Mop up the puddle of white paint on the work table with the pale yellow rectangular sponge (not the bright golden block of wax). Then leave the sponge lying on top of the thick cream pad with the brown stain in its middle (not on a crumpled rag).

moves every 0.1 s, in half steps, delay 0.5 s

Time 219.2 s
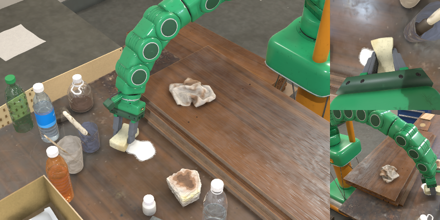C543 R464775517484594469412500547041e524680571

R503510501500500500490
R503506501500500500497
hold
R500500500500500500506
R500500500500500500497
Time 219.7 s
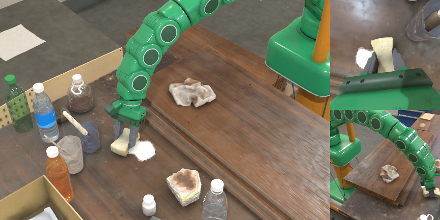C543 R464780517484594469412500547042e523683571

hold
hold
hold
hold
hold
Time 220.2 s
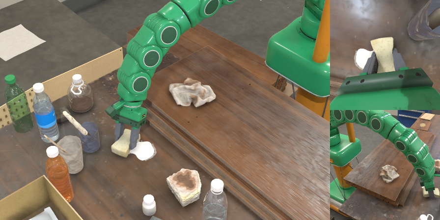C543 R464781517484594469411500547040e523683571

R500500500500500500496
R500500500500500500509
hold
hold
hold
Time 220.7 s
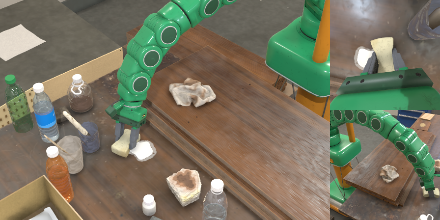C543 R464781517484594469411500547040e523683571

hold
hold
hold
hold
hold
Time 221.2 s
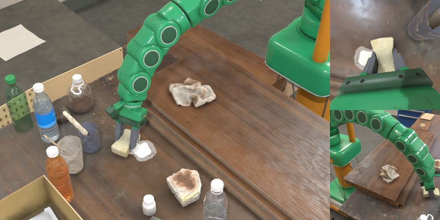C543 R464781517484594469411500547041e523683571

hold
hold
hold
hold
hold
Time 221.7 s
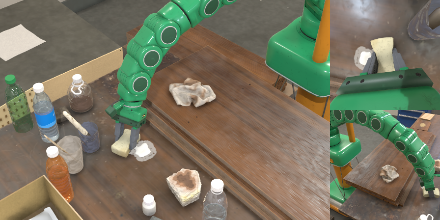C543 R464781517484594469411500547041e523683571

R500500500500500500496
hold
R500500500500500500494
R502502499
R504502498500500500494
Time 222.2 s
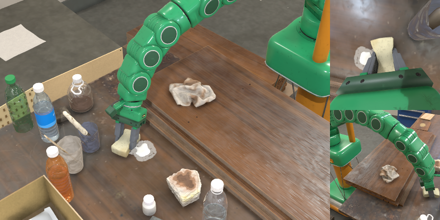C543 R464781517484594469411500547041e523683571

hold
R504502498500500500494
R506502498
R507500497500500500494
R508502494
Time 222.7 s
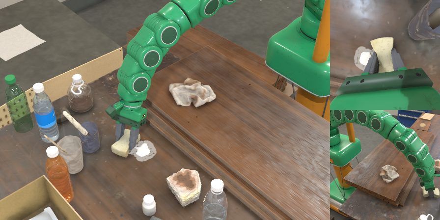C543 R465781517484594469411500547034e524683571

R508504494502500499494
R509502496
R512502497
R513502495
R514502492500500500494
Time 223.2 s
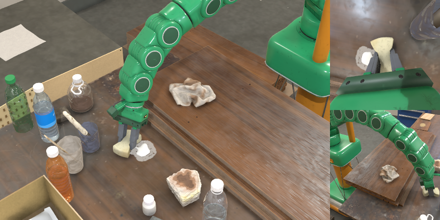C543 R466781516484594469412500547030e525683570

R514500492
R514500492
R513500490
R513500490499500498494
R515498489
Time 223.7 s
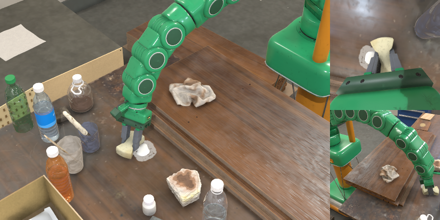C543 R469781515484594469412500547027e527682568

R517498489500500500504
R517498489
R513500490
R514500492
R516500491
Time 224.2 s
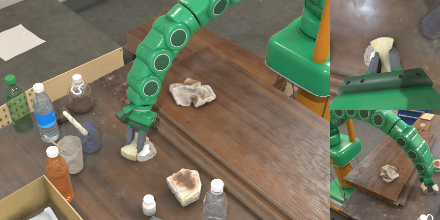C543 R473781512484594469412500547025e529680566

R516500491
R514500492
R514500492
R514500492500500500504
R512500493
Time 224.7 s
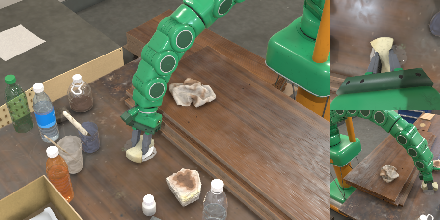C543 R477781510484594469412500547025e532679564

R512502493
R512502493
R512500493
R512500493
R511500495
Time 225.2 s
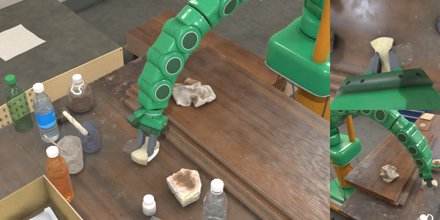C543 R481781508483594469412500547024e535678562

R511500495
R510500494
R510500494
R509502496
R507502497
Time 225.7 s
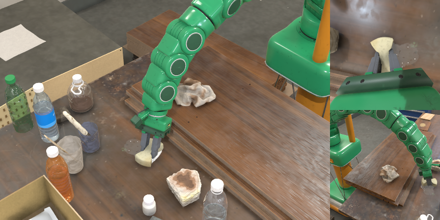C543 R483781506483594469412500547024e537677560

R506502498
R506502498
R504500500
R504500498
hold
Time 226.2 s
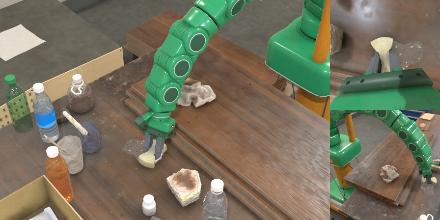C543 R486781505484594469412500547024e539676559

hold
hold
hold
hold
hold
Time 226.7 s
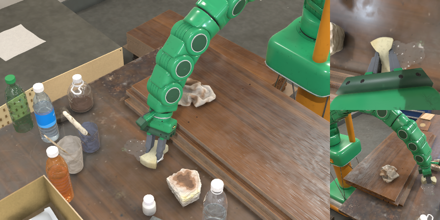C543 R487781505484594470412500547024e540676558

hold
hold
R500500500500500500515
R501500502500500500505
R501502502500500500494
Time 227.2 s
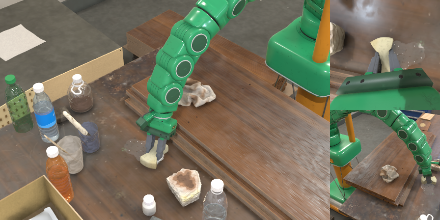C543 R487781505484594469412500547024e540676558

R500500500500500500494
R500500500500500500494
hold
hold
hold
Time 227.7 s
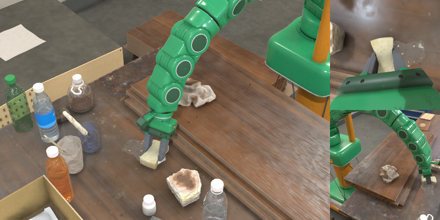C543 R487781505484594469412500547035e540676558

hold
R499502503
R498502505500500500514
R499500507500500500505
R501500508
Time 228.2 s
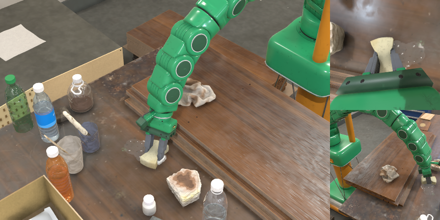C543 R487781505484594469412500547032e540676558

R501500508
R497500508500500500490
R492498508500500500490
R490500508500500500506
R490500508
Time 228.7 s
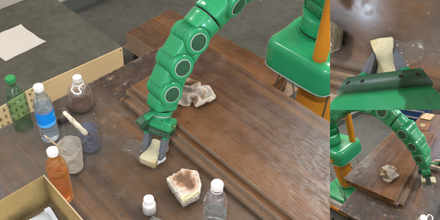C543 R487781507484594469412500547040e540676559

R489500509
R487500510
R486500508
R486500508500500500497
R487500510
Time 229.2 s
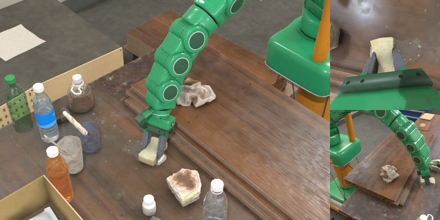C543 R485781509484594469412500547042e538676561

R486500512
R486500512
R485500511
R484500509
R484502509
